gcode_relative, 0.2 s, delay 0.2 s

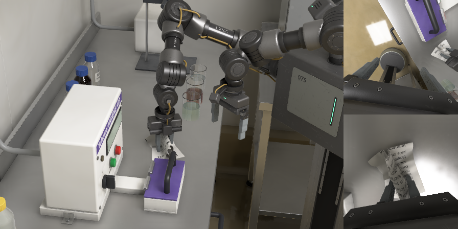R 493 -324 13, 0 0 -100, -92 39 0, 31. L 451 -60 220, 0 0 -100, 0 -100 0, 110. Camera 1494 998 1135, -53 -68 -51, -80 60 3

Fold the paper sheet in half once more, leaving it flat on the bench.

T1 G91 G1 X-0.3 Y-0.8 Z10.0 A0.0 B0.0 C0.0 S20.7
